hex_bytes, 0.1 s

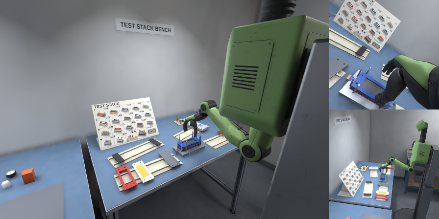R 162 435 837, -2 100 1, -54 -2 84, 69, tips 15 5 124, 24 88 126, 6 89 126, -10 41 65. Base. Camera 559, 0 32 95, 100 -1 0

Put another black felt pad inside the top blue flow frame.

800800800800800800481800800800800800800800800800800800800800800804
